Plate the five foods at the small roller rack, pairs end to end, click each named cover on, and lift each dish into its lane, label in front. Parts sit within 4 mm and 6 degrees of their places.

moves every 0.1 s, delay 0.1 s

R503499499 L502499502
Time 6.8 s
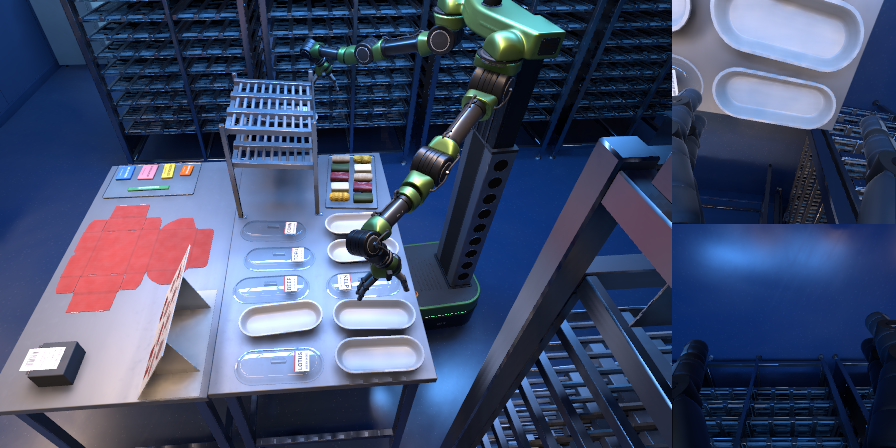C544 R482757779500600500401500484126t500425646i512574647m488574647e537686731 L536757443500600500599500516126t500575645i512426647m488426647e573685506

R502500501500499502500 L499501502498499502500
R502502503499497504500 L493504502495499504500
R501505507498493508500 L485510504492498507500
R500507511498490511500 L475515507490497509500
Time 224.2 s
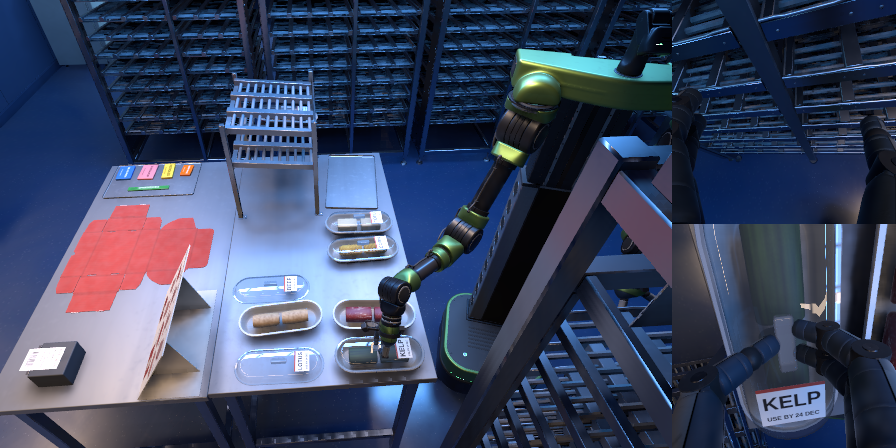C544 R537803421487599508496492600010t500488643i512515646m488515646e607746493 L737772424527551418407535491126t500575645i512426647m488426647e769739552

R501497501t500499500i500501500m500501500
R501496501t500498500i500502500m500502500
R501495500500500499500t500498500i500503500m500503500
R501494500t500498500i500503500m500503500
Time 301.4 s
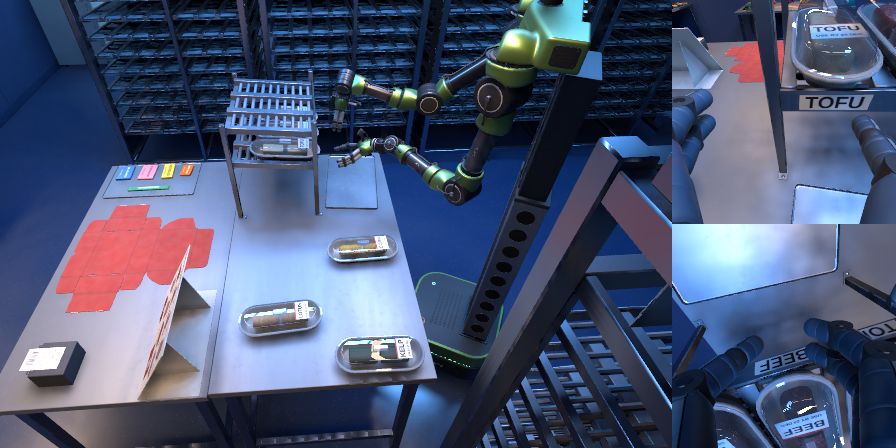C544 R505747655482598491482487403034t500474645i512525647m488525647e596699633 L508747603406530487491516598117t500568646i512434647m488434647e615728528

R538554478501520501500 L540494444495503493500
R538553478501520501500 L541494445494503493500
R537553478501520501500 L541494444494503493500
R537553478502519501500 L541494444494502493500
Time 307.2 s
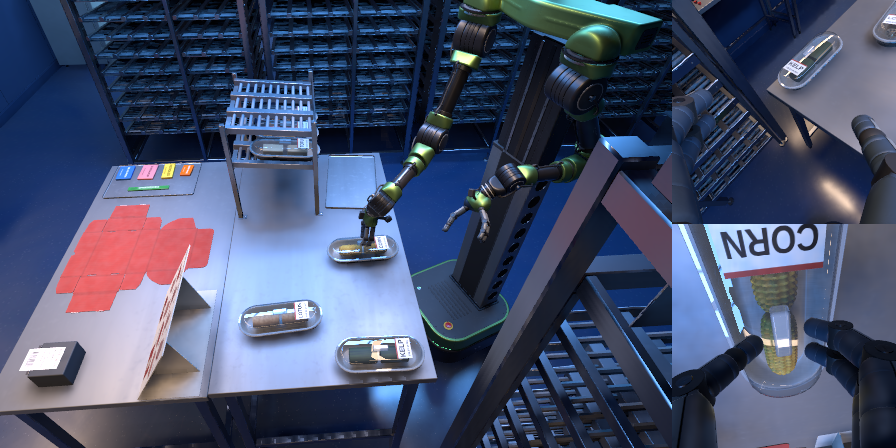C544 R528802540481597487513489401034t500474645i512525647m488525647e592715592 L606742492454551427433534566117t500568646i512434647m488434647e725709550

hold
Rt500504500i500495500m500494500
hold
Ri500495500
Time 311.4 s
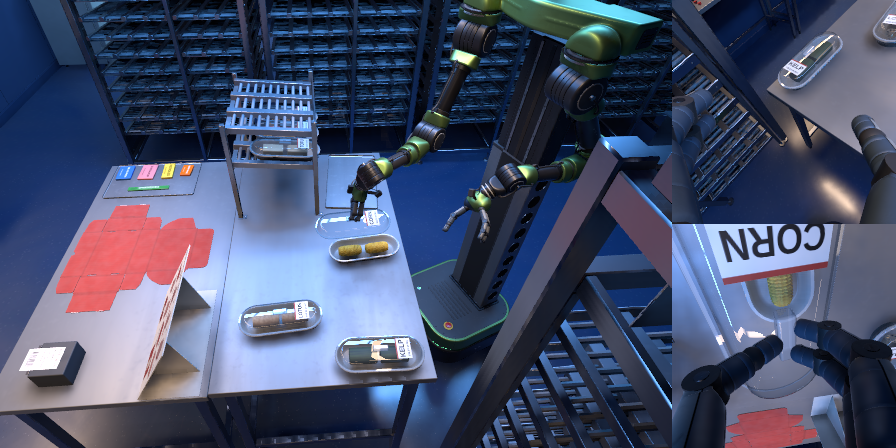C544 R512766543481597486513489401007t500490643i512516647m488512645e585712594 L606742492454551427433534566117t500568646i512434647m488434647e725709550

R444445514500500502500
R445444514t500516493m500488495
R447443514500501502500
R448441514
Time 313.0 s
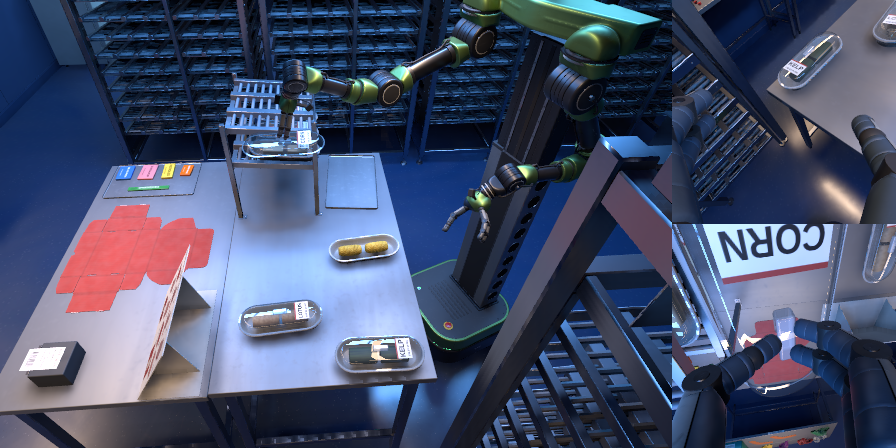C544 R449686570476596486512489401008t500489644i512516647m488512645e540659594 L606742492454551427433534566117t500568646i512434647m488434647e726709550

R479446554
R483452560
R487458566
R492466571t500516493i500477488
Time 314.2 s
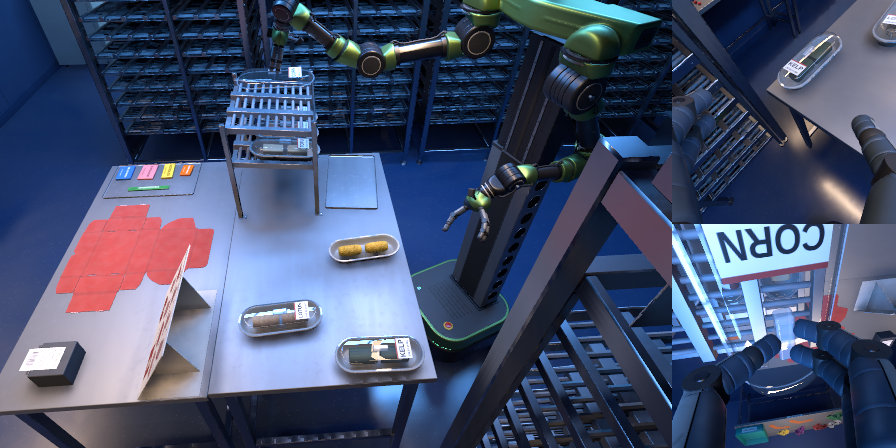C544 R443663636475596486511489401008t500489644i512516646m488512645e531655630 L606742492454551427433534566117t500568646i512434647m488434647e726709550

R512513577
R512515576501501500500
R513518575
R513520574
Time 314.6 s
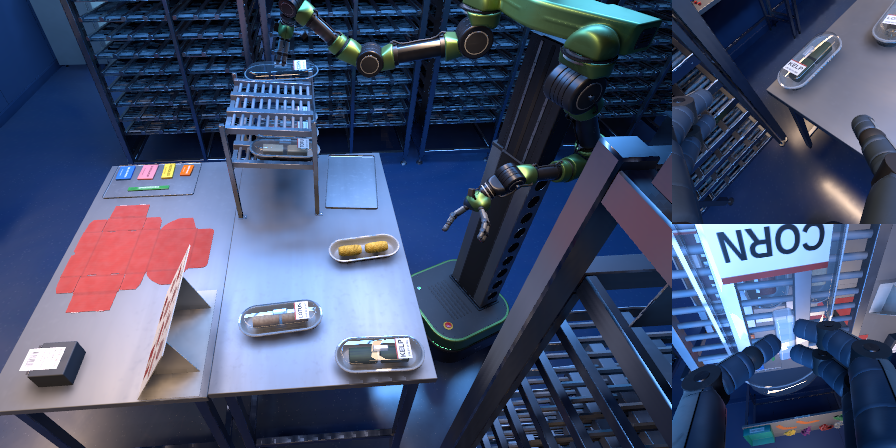C544 R446668661476596487511489401008t500489644i512516646m488512645e533660643 L606742492454551427433534566117t500568646i512434647m488434647e726709550

R514521572
R513520565
R511517557500500500500
R509514544t500515494i500477488
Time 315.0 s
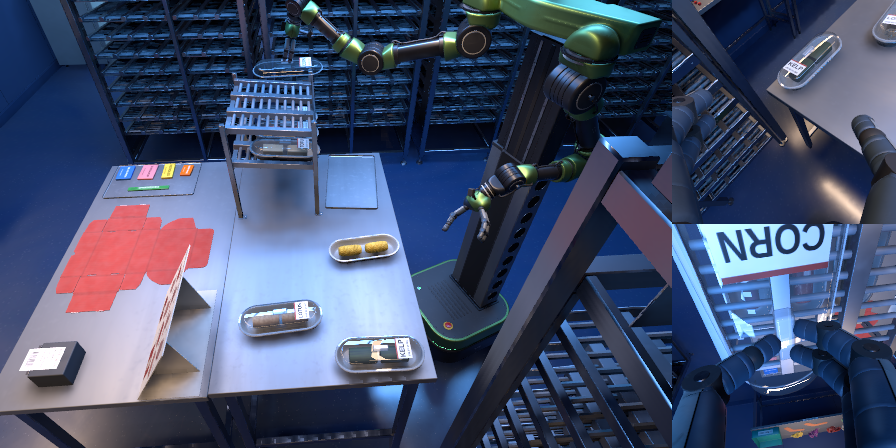C544 R450675686476596487510489401008t500489644i512516646m488512645e537663655 L606742493454550427433534566117t500568646i512434647m488434647e725709550

R508510531
R505505518
R504502508
Rt500517492m500489495
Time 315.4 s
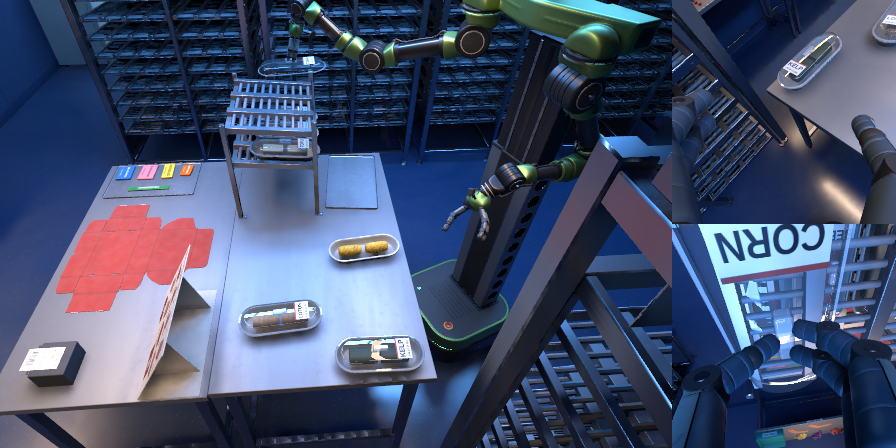C544 R451678694476596487510489401008t500488645i512515646m488511645e538664659 L606742493454550427433534566117t500568646i512434647m488434647e725709550

hold
hold
hold
hold
R502498498
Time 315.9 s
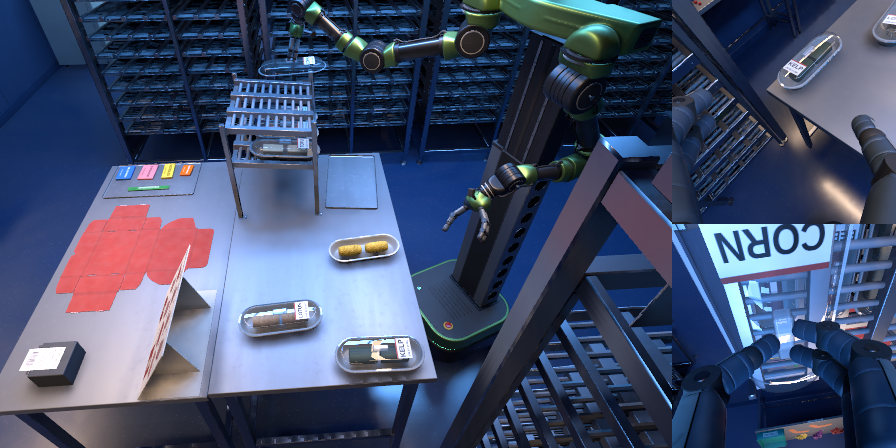C544 R451679695476596487510489401008t500488645i512515646m488511645e539664660 L606742493454550427433534566117t500568646i512434647m488434647e725709550

R502498497
hold
hold
R502498498
R502498499
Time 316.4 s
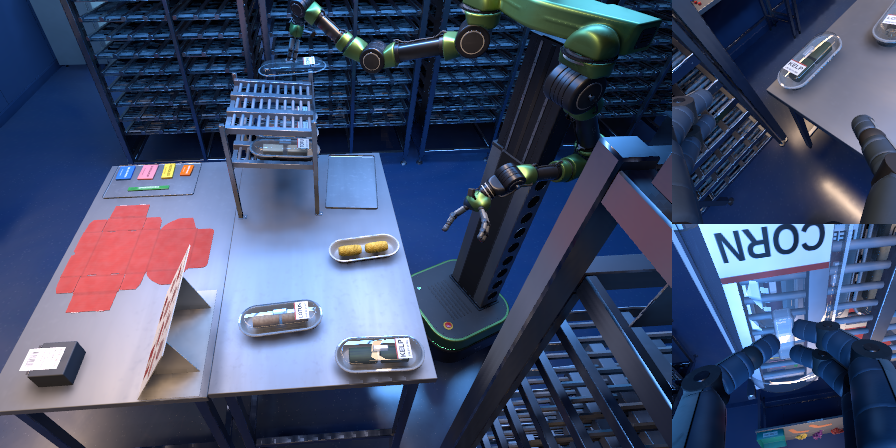C544 R451678694476596487510489401008t500488645i512515646m488511645e538664659 L606742492454550427433534566117t500568646i512434647m488434647e725709550

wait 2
R498501499
R493506499499501500500
R484514498497501501500
R477521498496502502500
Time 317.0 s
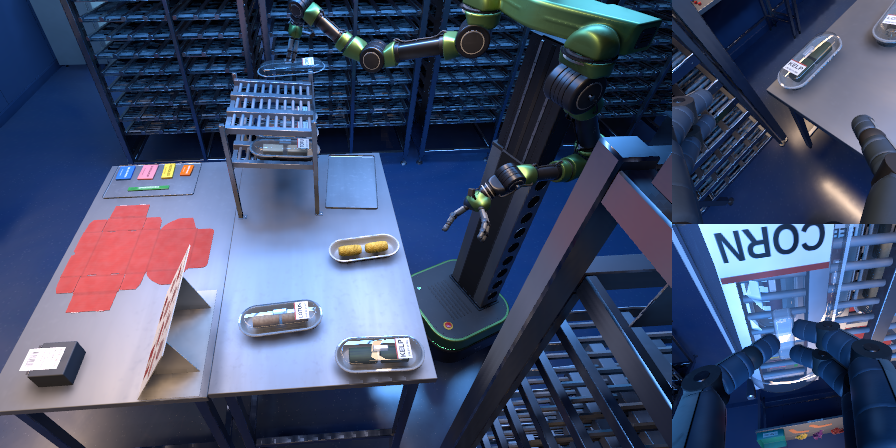C544 R449680694476596486510488401008t500488645i512515646m488511645e538662659 L606742492454550427433534566117t500568646i512434647m488434647e725709550

R475527497496502503500t500518492i500477488
R478530498t500521490i500475486m500487494
R486529498498501502500t500524487i500472484m500484492
R494523499t500526486i500471483m500483491
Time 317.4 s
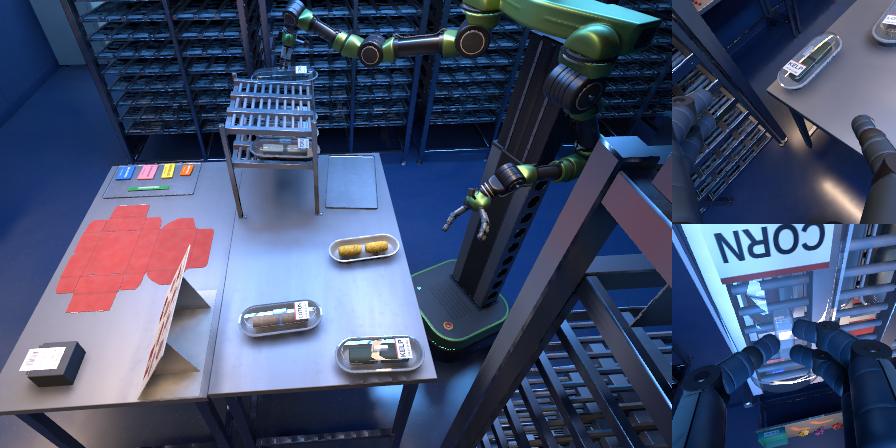C544 R440691693474595483508484402008t500488644i512515645m488511645e536657659 L606742493454550427433534566117t500568646i512434647m488434647e725709550

R501517499t500525487m500483492
R505513499t500518492i500477488m500488495
Rt500508497i500489496m500494498
Rt500499500i500501500m500501500
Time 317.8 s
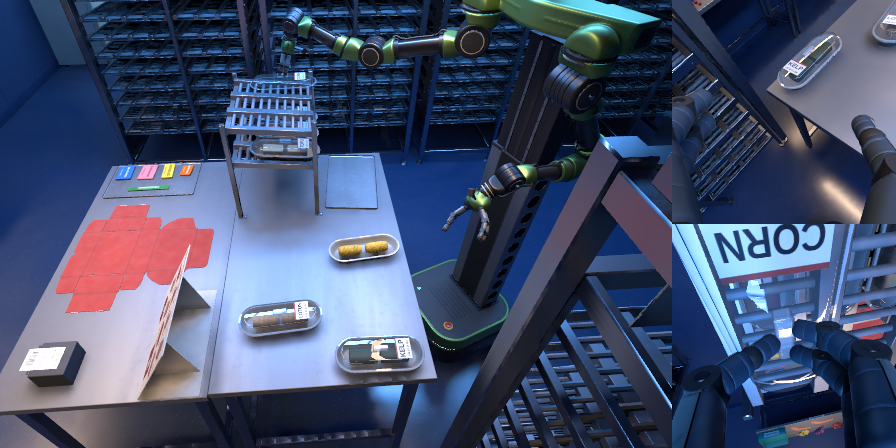C544 R441695693473595482508484402009t500488645i512515646m488512645e537660659 L606742493454550427433534566117t500568646i512434647m488434647e725709550

R503498500t500498500i500502500m500502500
R502495500t500497500i500503500m500503500
R502494500t500497500i500503500m500504500
R502493499t500494500i500505500m500505501
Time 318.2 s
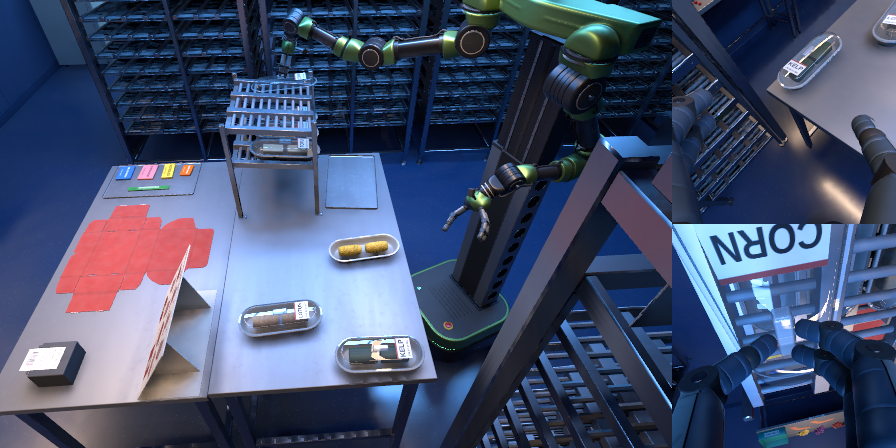C544 R441695693473595482508484402015t500484645i512519646m488515645e537660659 L606742492454551427433534566117t500568646i512434647m488434647e725709550

Rt500494500i500502500m500506501
hold
Rt500497501
Ri500500501m500502501
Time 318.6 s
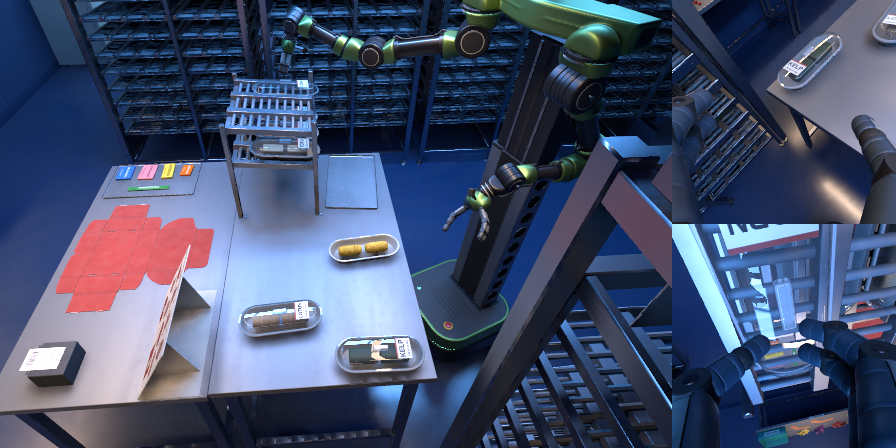C544 R441694693473595482508484402026t500478646i512521647m488521647e537660659 L606742492454551427433534566117t500568646i512434647m488434647e725709550

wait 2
R504499499501500500500t500496500i500504500m500504500
R506500499503499500500m500504500
R508502499505499501500
R508502499506499501500
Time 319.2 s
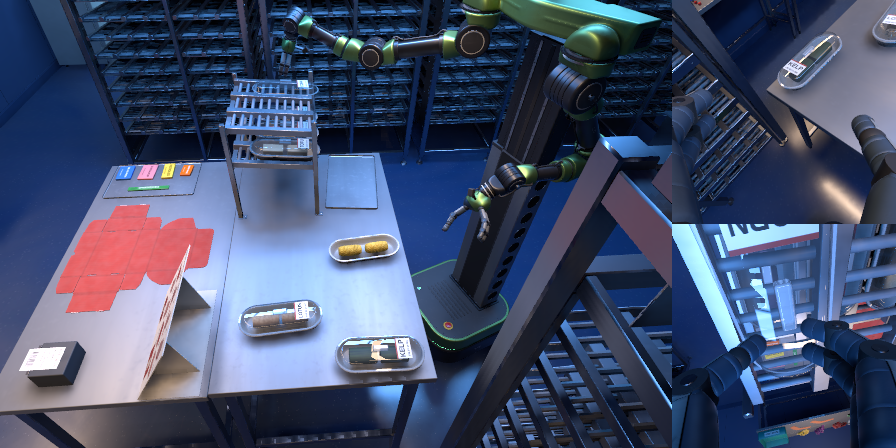C544 R442694693473595485509487401032t500475646i512524647m488524647e538663658 L606742492454550427433534566117t500568646i512434647m488434647e725709550

R508502499506499501500
R507502499505499500500
R506501499503499500500
R504500499
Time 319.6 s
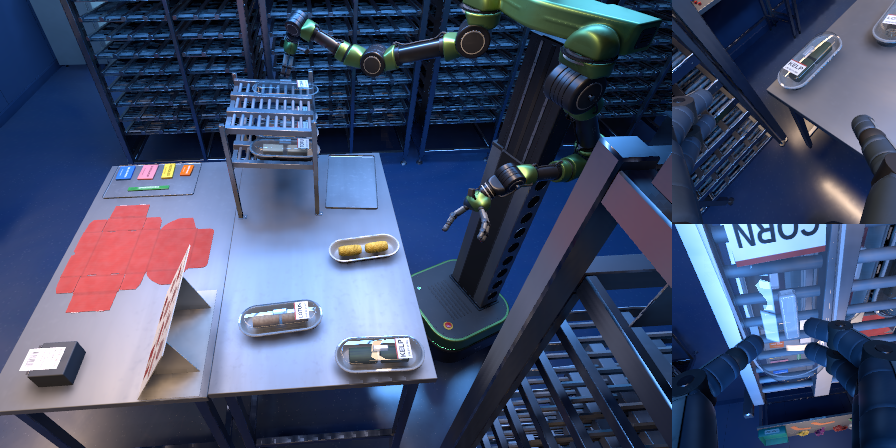C544 R443695693473596490510492401033t500474646i512525647m488525647e539668657 L606742492454551427433534566117t500568646i512434647m488434647e725709550

hold
Rt500505500i500495500m500495500
Rt500513500i500488500m500488500
Rt500513500i500488500m500488500
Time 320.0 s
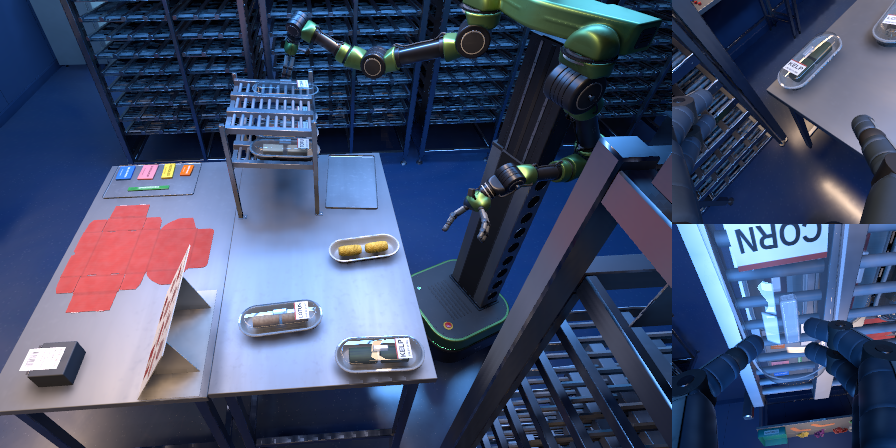C544 R444696693473596490510493401029t500476646i512523647m488523647e539668657 L606742492454550427433534566117t500568646i512434647m488434647e725709550

Rt500505499i500496499m500496499
Rt500514494i500488496m500488496
Rt500504499i500497499m500497499
Rt500513495i500490497m500490497
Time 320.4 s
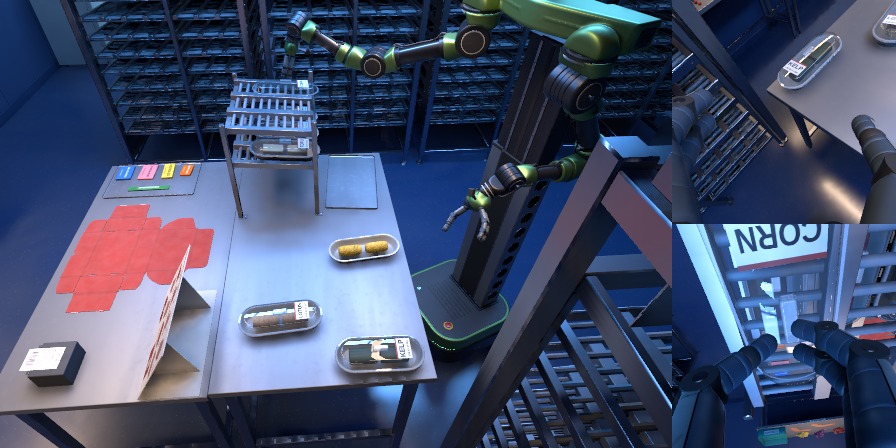C544 R444696693473596490510493401004t500490643i512511645m488511645e539668657 L606742492454550427433534566117t500568646i512434647m488434647e725709550

Rt500516492i500487495m500487495
Rt500499501i500501501m500500501
Rt500490505i500505503m500505503
Rt500490505
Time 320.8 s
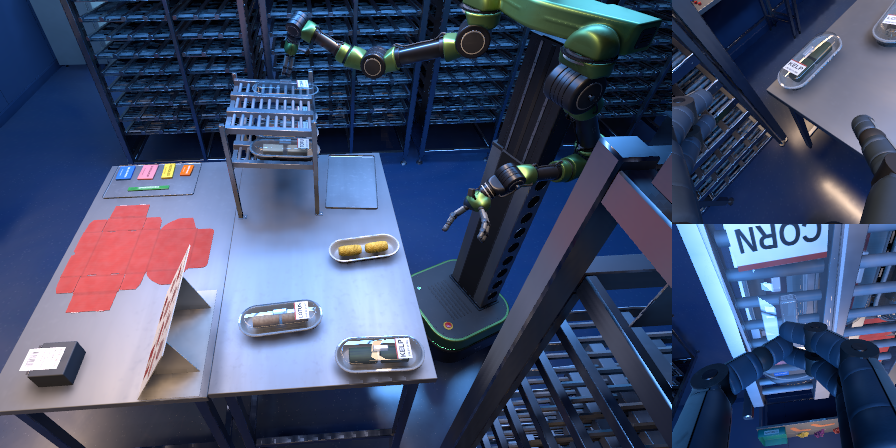C544 R444696693473596490510493401000t500496642i512506644m488506644e539668657 L606742492454550427433534566117t500568646i512434647m488434647e725709550

hold
hold
R500495499
R499491499
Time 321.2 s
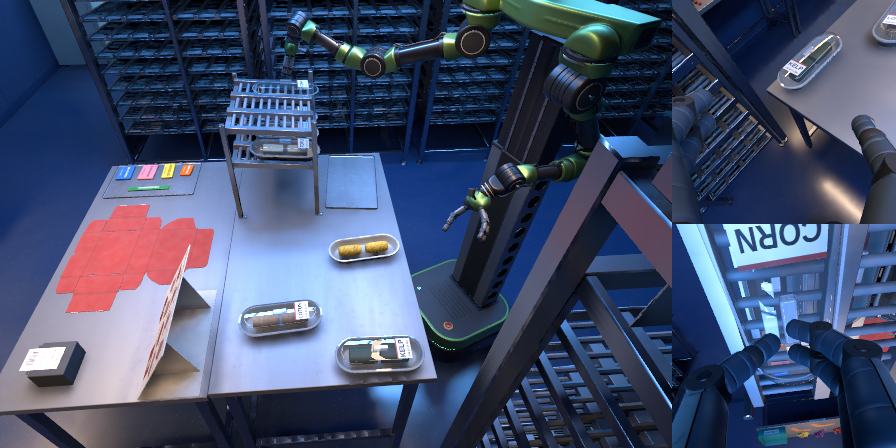C544 R444695693473596490510493401005t500488646i512510647m488510647e539668657 L606742492454550427433534566117t500568646i512434647m488434647e725709550

R498486499
R498482499
R499480499
R500481499
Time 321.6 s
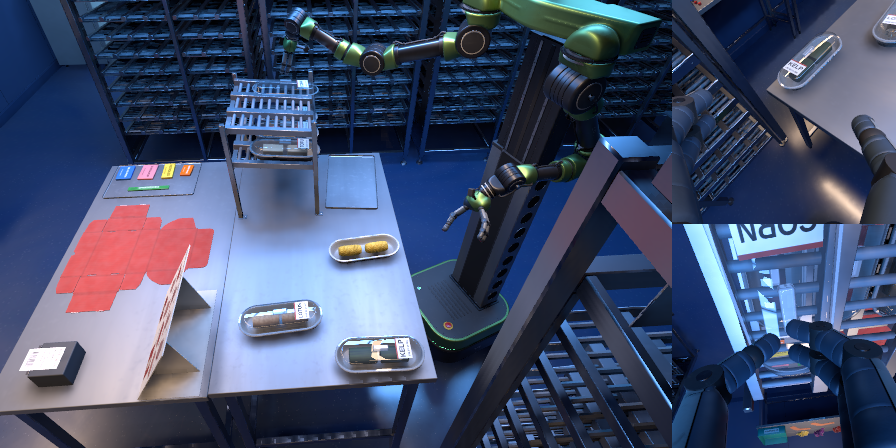C544 R442690693473596490510493401005t500488646i512510647m488510647e538664657 L606742492454550427433534566117t500568646i512434647m488434647e725709550

R501486499
hold
hold
hold
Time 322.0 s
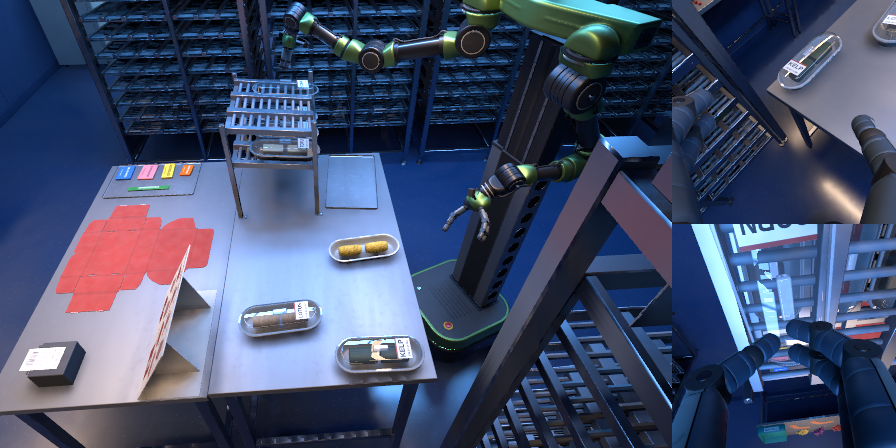C544 R442688693473596490510493401005t500488646i512510647m488510647e537662657 L606742492454551427433534566117t500568646i512434647m488434647e725709550

hold
R506501498501499499500t500492500i500508500m500508500
R510504496502497498500t500486500i500515500m500515500
R513507494503496497500t500487500
R513507494503496497500i500509500m500509500
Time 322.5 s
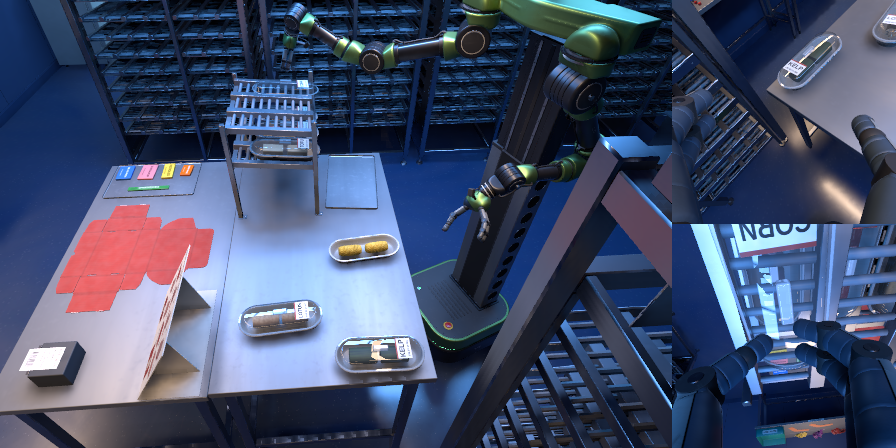C544 R445689692475596491513494401030t500476646i512523647m488523647e538665656 L606742492454551427433534566117t500568646i512434647m488434647e725709550

R510504496
hold
hold
hold
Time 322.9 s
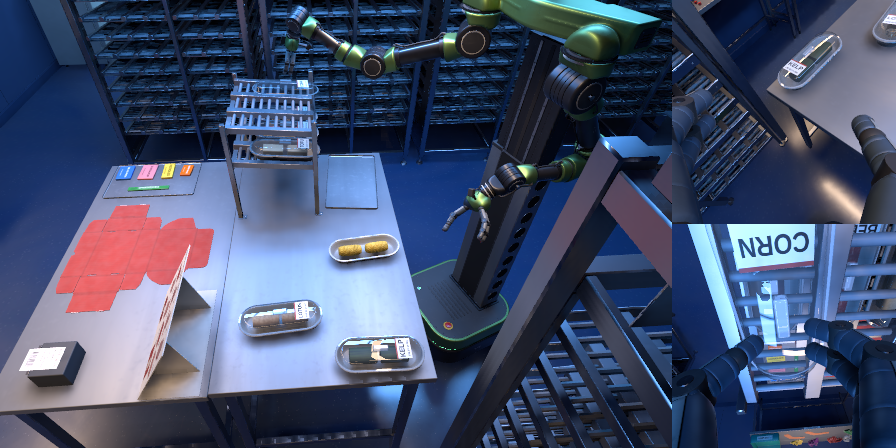C544 R446691691477597492514495401034t500474646i512525647m488525647e539668655 L606742492454550427433534566117t500568646i512434647m488434647e725709550

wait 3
R499504499501500500500
R495511498501500499500
R494520498
R495526498
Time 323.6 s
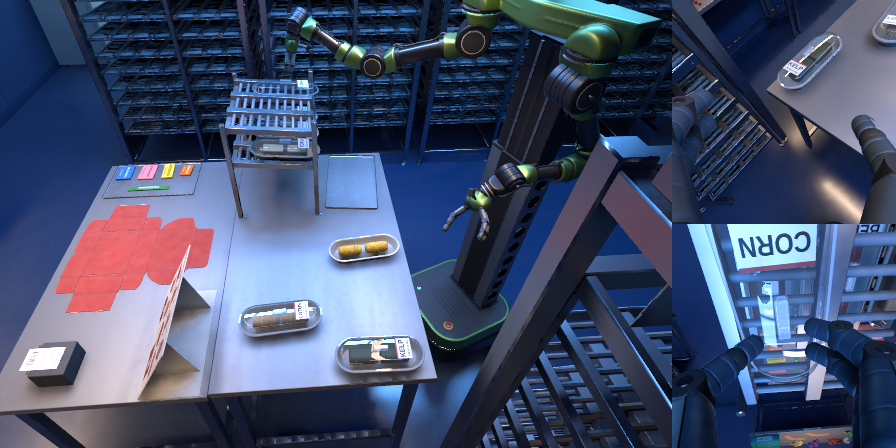C544 R445693691478597493514496401034t500474646i512525647m488525647e538667655 L606742492454550427433534566117t500568646i512434647m488434647e725709550

R498525498
R500521499
R501512499
R502506499
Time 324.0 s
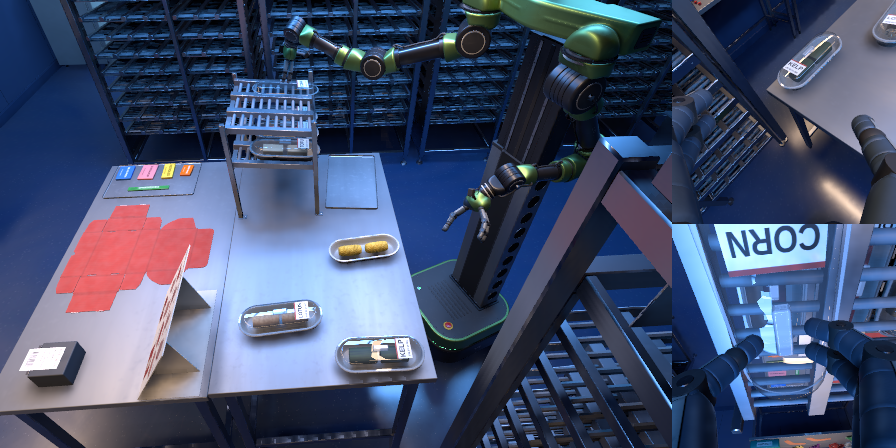C544 R444701691478597493514496401034t500474646i512525647m488525647e539669654 L606742492454551427433534566117t500568646i512434647m488434647e725709550

hold
Rt500505500i500496500m500496500
Ri500495500m500495500
Rt500506500i500495500m500495500
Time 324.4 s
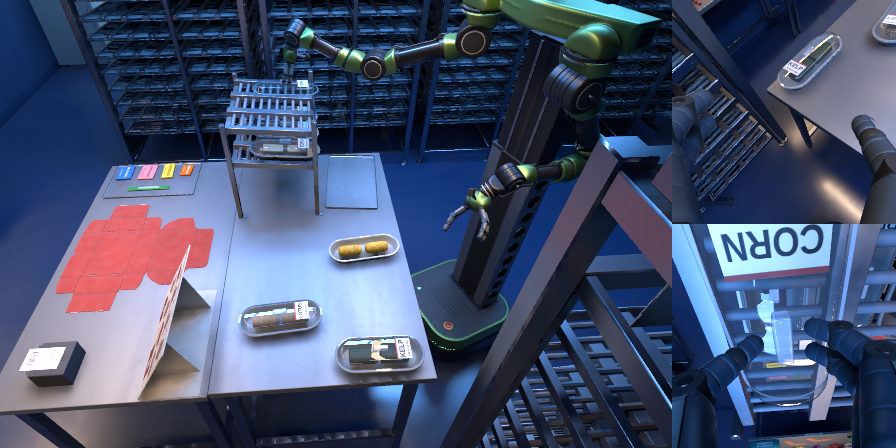C544 R444702691478597493514496401031t500476646i512524647m488524647e539670654 L606742492454550427433534566117t500568646i512434647m488434647e725709550

Rt500506500i500495500m500495500
Rt500506500i500495500m500495500
Rt500506500i500495500m500495500
Rt500506500i500495500m500495500
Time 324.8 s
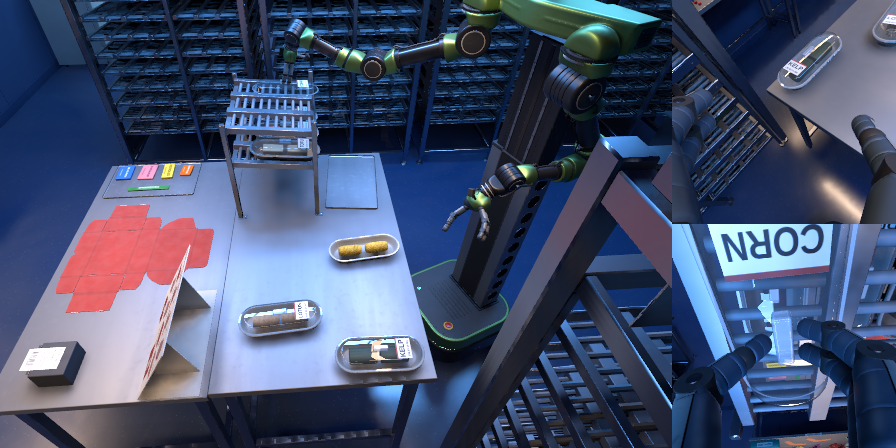C544 R444702691478597493514496401018t500483646i512518647m488518647e539670654 L606742492454551427433534566117t500568646i512434647m488434647e725709550

Rt500505500i500495500m500495500
Rt500501500i500499500m500499500
Rt500512494i500491496m500491496
Rt500523487i500483492m500483492
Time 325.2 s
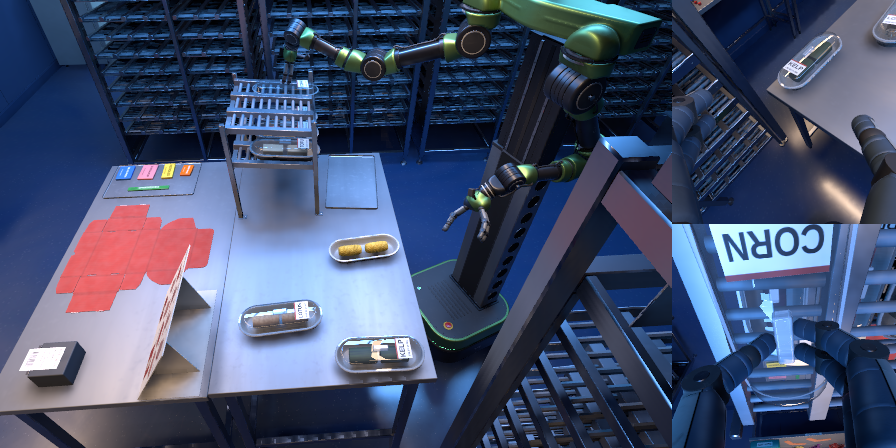C544 R444702691478597493514496401011t500486645i512515647m488515647e539670654 L606742492454551427433534566117t500568646i512434647m488434647e725709550

Rt500526486i500480491m500480491
Rm500480491
Rt500526485i500478490m500478490
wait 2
R502489500t500526485m500477489
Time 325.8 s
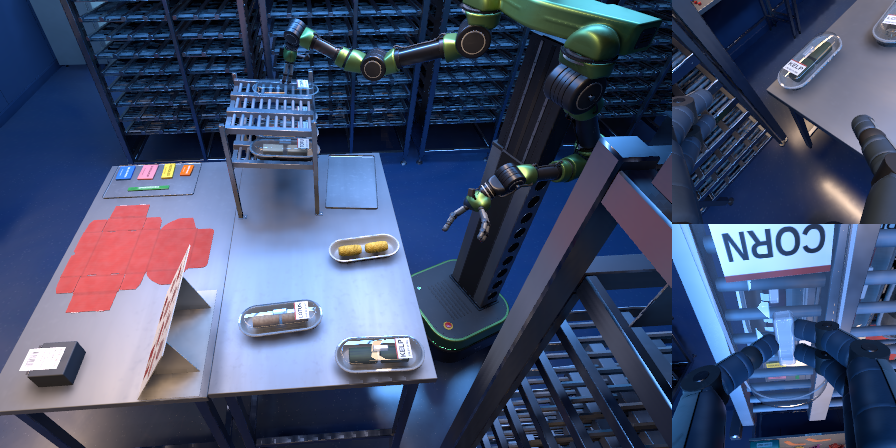C544 R444702691478597493514496401010t500488644i512515646m488515646e539670654 L606742492454550427433534566117t500568646i512434647m488434647e725709550

R502477499
R501459496t500527485i500477489
R502448489500500501500
R503445474500500502500
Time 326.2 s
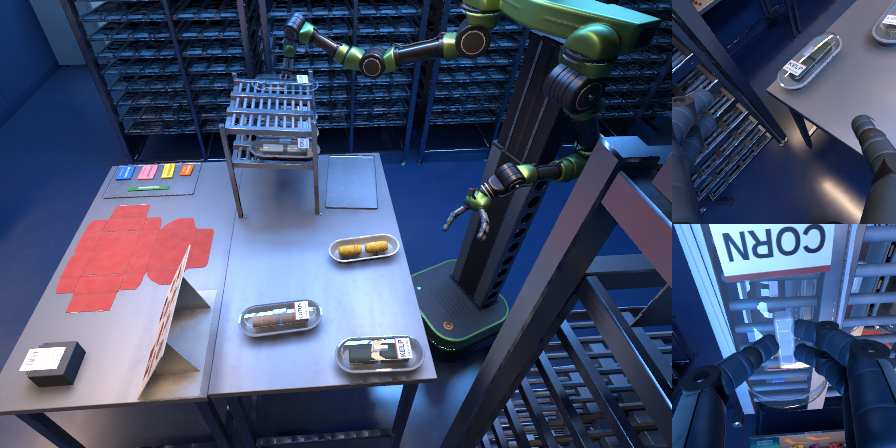C544 R443692690477597493514496401010t500488644i512515646m488515646e538666654 L606742493454550427433534566117t500568646i512434647m488434647e725709550

R505450458500500503500
R506460444500500504500
R506468435500500504500
R507475431500500504500
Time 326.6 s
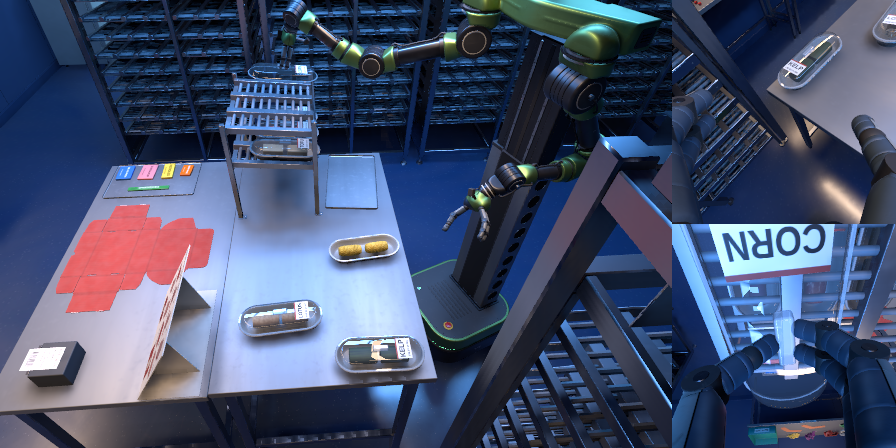C544 R444678674473596493514497401010t500488644i512515646m488515646e536666647 L606742492454550427433534566117t500568646i512434647m488434647e725709550

R507478429499500504500
R507480428499500504500
R508482428499500505500
R508485427499500505500
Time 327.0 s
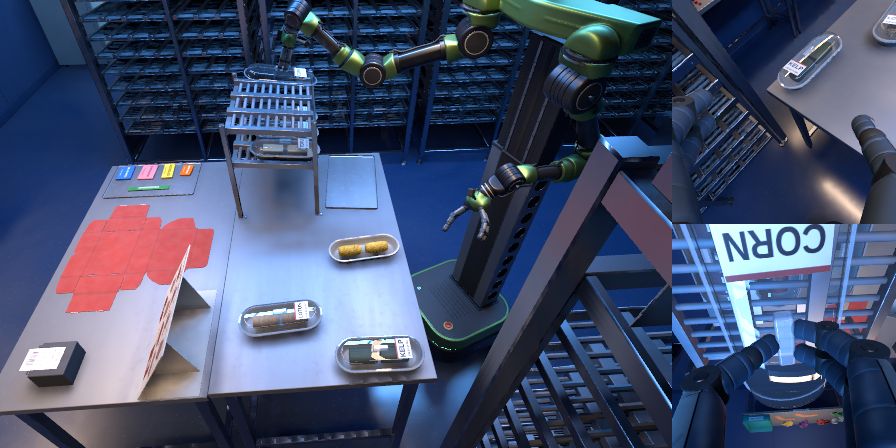C544 R446672651468595493515497401010t500488644i512515646m488515646e536669635 L606742492454551427433534566117t500568646i512434647m488434647e726709550

R509486427499500505500
R509488426499500505500
R509491426499500505500
R510495426499501505500
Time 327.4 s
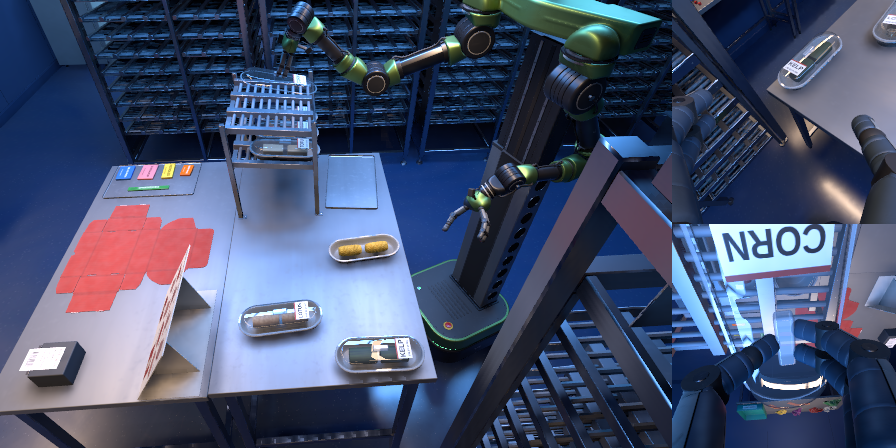C544 R448668624462592492514497401010t500488644i512515646m488515646e537671621 L606742492454551427433534566117t500568646i512434647m488434647e726709550

R510499427499501505500
R512504427499501505500
R513509428499500505500
R514515430499500505500
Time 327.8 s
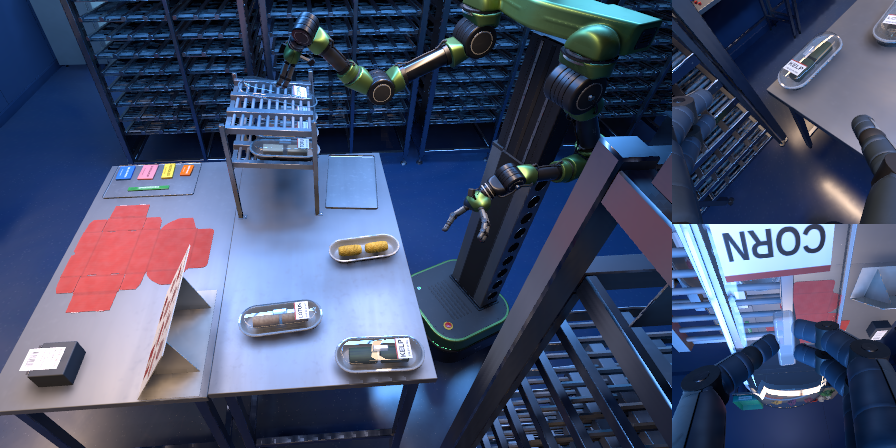C544 R451669601457590492514497401010t500488644i512515646m488515646e540674608 L606742492454551427433534566117t500568646i512434647m488434647e726709550

R516522433499500505500
R518530437
R520537442499500503500
R523545450
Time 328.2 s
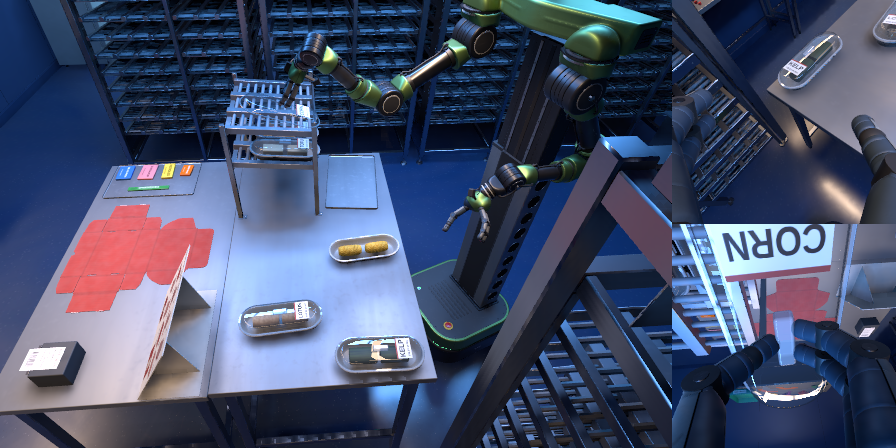C544 R456679580453588491513497401010t500488644i512515646m488515646e547680597 L606742492454551427433534566117t500568646i512434647m488434647e726709550

R525551457t500526485m500476488
R527556465500501500500
R529560472500501499500
R531562480500501497500
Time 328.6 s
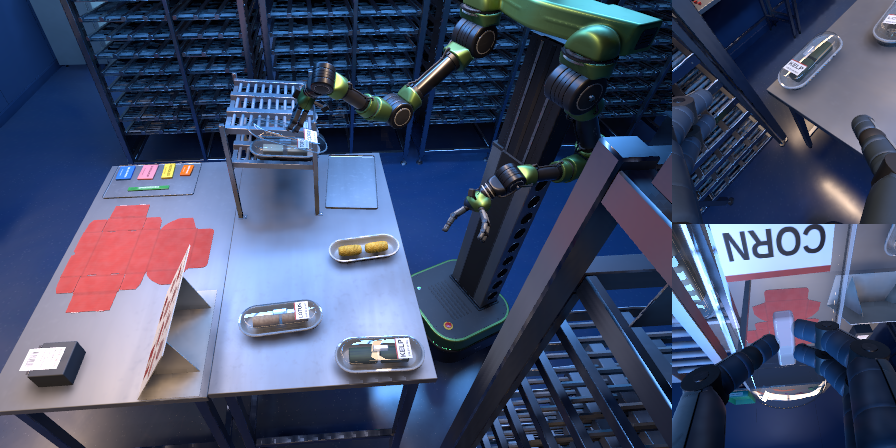C544 R463695569453588492513497401010t500488644i512515646m488514646e557690593 L606742492454551427433534566117t500568646i512434647m488434647e726709550

R532564486500501496500
R533564492500501495500i500476488
R534565496500500495500
R535564501500500494500
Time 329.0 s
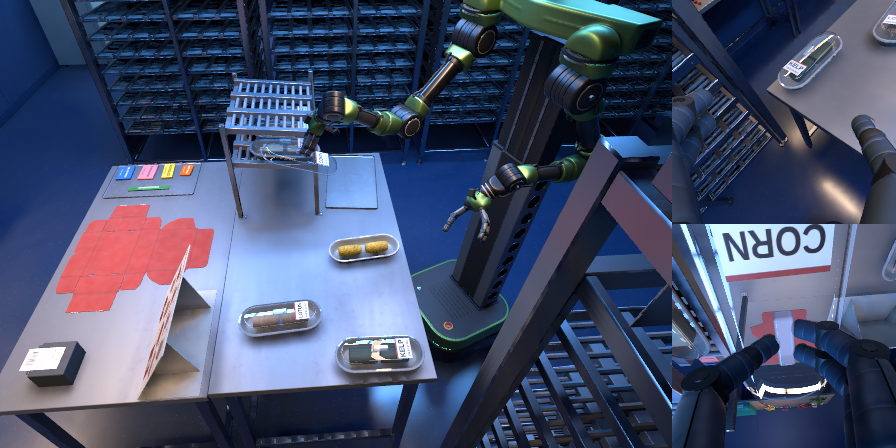C544 R475719565457590492512497401010t500488644i512514646m488514646e567701595 L606742492454551427433534566117t500568646i512434647m488434647e726709550

R536564504500500494500
R537562506500501494500
R538562508500501494500
R539561511500501493500
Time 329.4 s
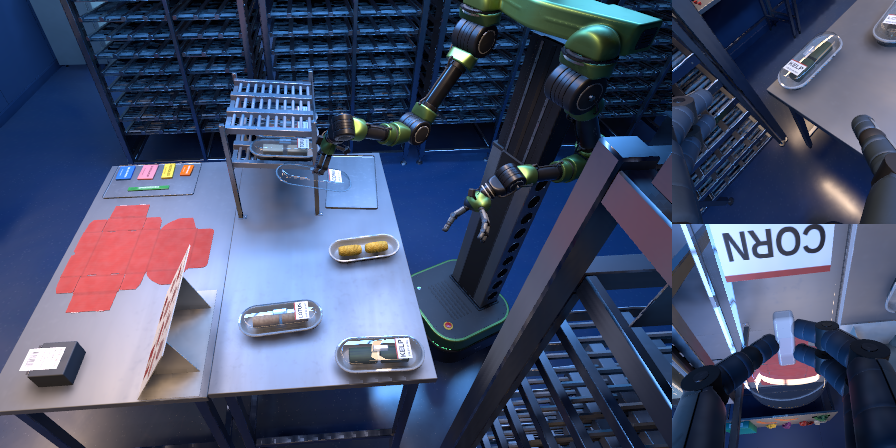C544 R485738567463593492511496401010t500488644i512514646m488514646e577710599 L606742492454551427433534566117t500568646i512434647m488434647e726709550

R539560513500500493500
R540560514500500493500
R541559515500500493500
R543558516501501493500
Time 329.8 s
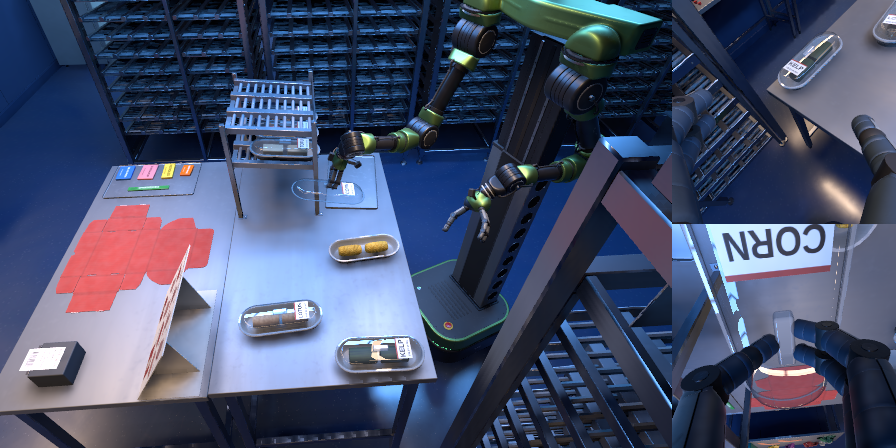C544 R498758571470595493510495401010t500488644i512514646m488514646e587718605 L606742492454551427433534566117t500568646i512434647m488434647e725709550

R544557516501501493500
R545556517501500493500
R545555518500500493500
R544552518500500493500
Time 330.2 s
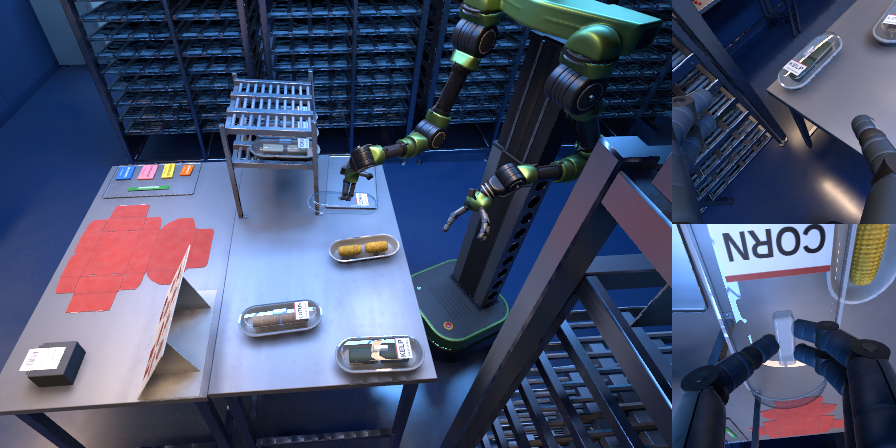C544 R512776576477597494509496401009t500488644i512514646m488514646e597723612 L606742492454551427433534566117t500568646i512434647m488434647e725709550

R542548517500501493500
R535539515
R527530511500500496500
R517517507
